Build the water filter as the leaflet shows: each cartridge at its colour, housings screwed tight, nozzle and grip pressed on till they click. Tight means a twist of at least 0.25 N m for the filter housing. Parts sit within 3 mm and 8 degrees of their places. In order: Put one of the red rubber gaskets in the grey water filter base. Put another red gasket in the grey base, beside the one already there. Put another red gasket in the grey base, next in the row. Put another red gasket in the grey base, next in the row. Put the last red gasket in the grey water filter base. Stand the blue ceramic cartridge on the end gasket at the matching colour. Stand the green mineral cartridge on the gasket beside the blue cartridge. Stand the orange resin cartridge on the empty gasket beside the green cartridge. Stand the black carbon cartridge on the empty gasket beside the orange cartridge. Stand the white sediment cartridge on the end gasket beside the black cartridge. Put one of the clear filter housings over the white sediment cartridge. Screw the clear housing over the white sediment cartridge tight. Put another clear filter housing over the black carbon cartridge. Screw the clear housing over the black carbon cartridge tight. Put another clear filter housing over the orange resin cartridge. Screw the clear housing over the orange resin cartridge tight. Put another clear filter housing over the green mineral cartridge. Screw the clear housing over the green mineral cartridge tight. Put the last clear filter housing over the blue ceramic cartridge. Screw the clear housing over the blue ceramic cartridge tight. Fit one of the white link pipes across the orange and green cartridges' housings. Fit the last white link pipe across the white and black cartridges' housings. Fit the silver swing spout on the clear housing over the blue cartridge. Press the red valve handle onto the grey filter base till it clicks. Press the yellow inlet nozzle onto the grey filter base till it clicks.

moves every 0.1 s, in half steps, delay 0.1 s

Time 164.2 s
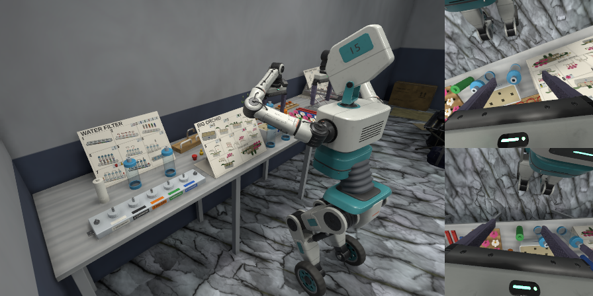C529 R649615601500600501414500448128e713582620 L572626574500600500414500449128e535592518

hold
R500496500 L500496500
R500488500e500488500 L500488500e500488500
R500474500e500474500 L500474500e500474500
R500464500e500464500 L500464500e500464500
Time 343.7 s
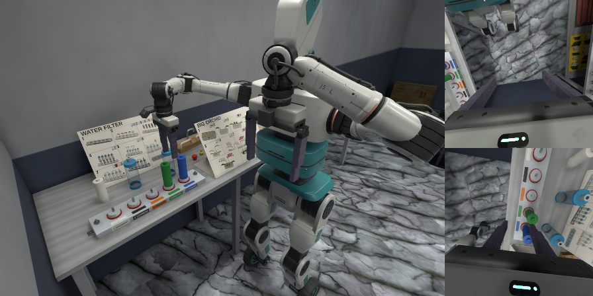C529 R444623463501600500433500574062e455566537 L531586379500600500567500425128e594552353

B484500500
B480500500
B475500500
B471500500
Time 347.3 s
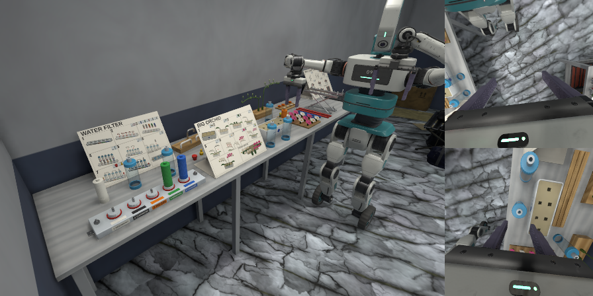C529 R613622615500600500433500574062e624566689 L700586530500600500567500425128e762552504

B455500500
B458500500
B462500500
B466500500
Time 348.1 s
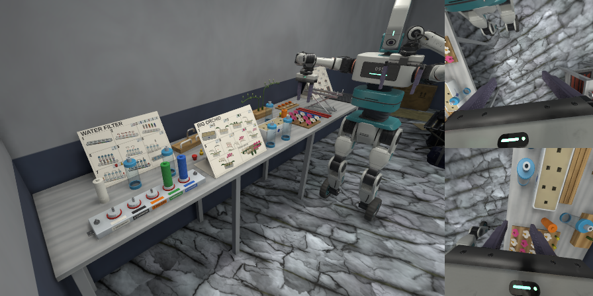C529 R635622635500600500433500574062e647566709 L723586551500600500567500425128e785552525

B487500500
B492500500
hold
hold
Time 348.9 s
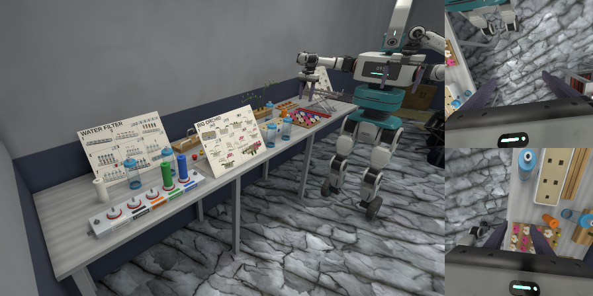C529 R638622638501600500433500574062e650566712 L726586553500600500567500425128e788552527

R473510529
R465514543
R458516550
R452518554
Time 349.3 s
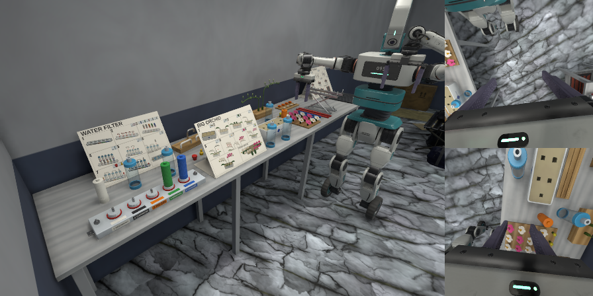C529 R631625646501600500433501574062e652569718 L726586553500600500567500425128e788552527

R449520559
R449522563
R451524562
R455534556
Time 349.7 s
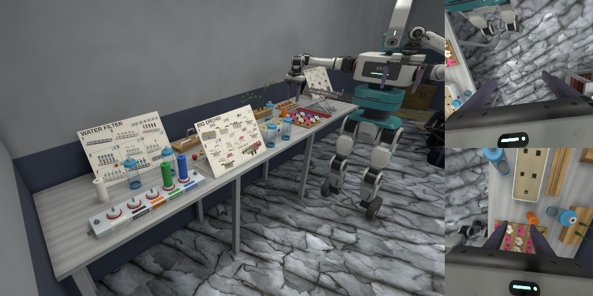C529 R620630660501600500433501574062e655572726 L726586553500600500567500425128e788552527

R461546547
R472562534
R484574520
R493578509
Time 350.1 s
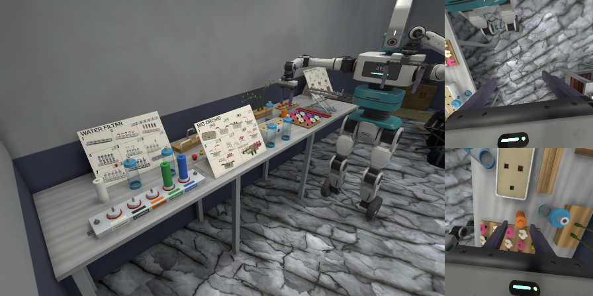C529 R613644668501600500433501574062e657575729 L726586553500600500567500425128e788552527

R496574502
R500566498e495506495
R500554498
R500540500
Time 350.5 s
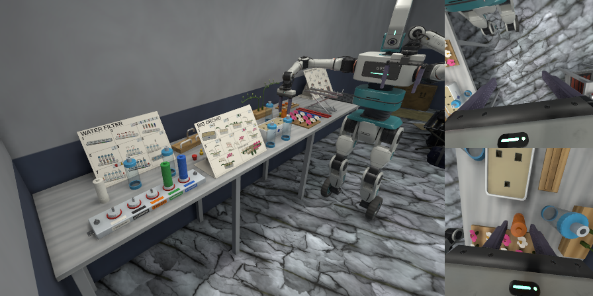C529 R613658668501600500433500574062e656577728 L726586553500600500567500425128e788551527

R502528500
R500514500
hold
R500500500
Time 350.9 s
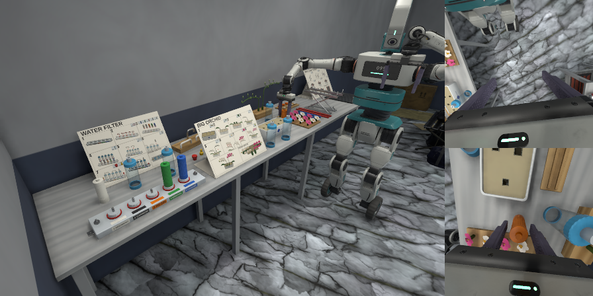C529 R613662668501600500433500574062e656578728 L726586553500600500567500425128e788551527

hold
R500500500500500500460
R500500500500500500460
R500500500500500500460
R500500500500500500460
R500500500500500500490
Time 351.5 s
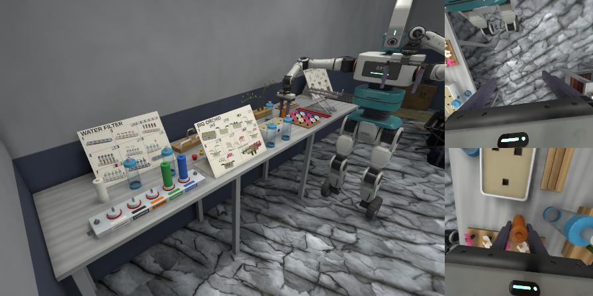C529 R613662668501600500433500574041e656578728 L726586553500600500567500425128e788551527

R500500500500500500490
R500500500500500500490
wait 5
R500480500
R502458500
R502440498
R502428498
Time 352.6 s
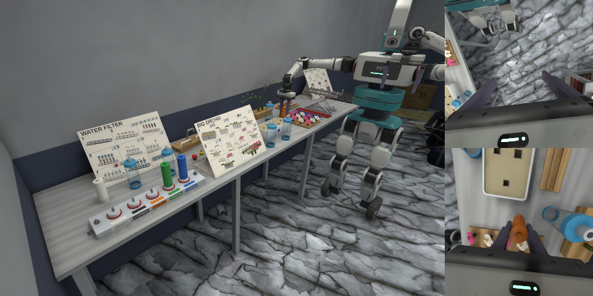C529 R613656668500600500433500574041e657576729 L726586553500600500567500425128e788551527

R507420491
R514416480
R526418467
R537426455
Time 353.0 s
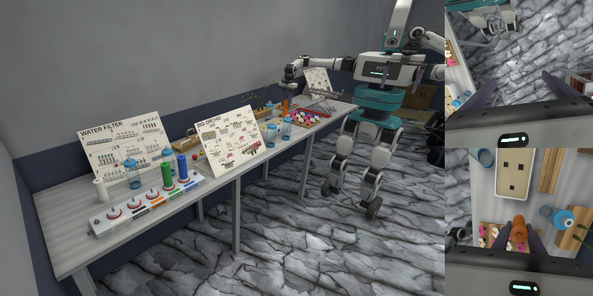C529 R615638665500600500433500574041e656573728 L726586553500600500567500425128e788551527

R544438448e486476471
R547444444
R549446442
R549450442
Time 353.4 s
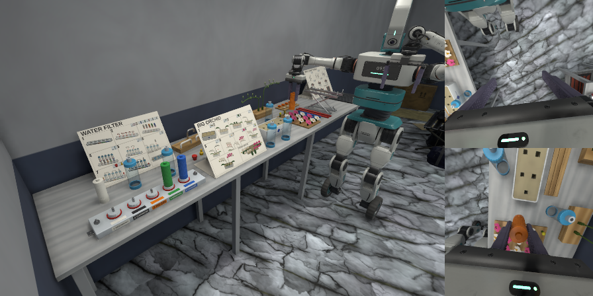C529 R625624653500600500433500574041e653569721 L726586553500600500567500425128e788552527

R546456446
R540460453
R533466460
R526474469
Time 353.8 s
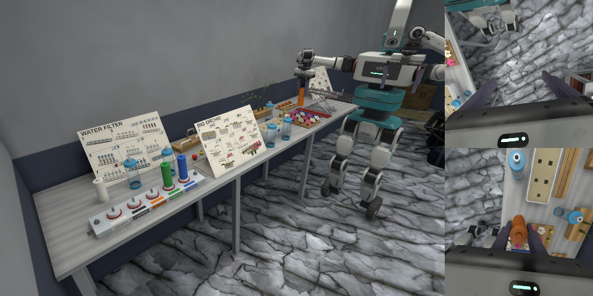C529 R635615642500600500433500574041e650565713 L726586553500600500567500425128e788551527

R514486482
hold
hold
hold
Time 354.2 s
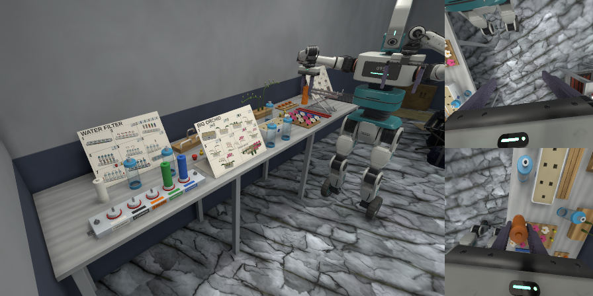C529 R638612638501600500433500574041e650564711 L726586553500600500567500425128e788552527

hold
B502500500
B506500500
B511500500
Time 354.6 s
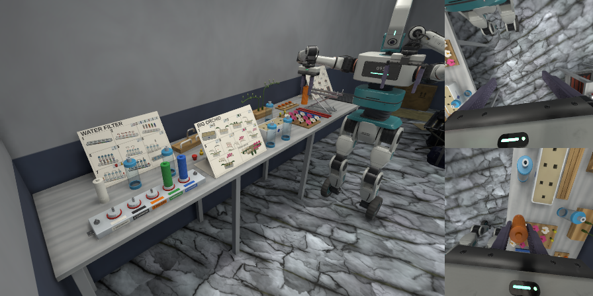C529 R637612638500600500433500574041e649564710 L725586553500600500567500425128e787552527

B515500500
B519500500
B523500500
B527500500
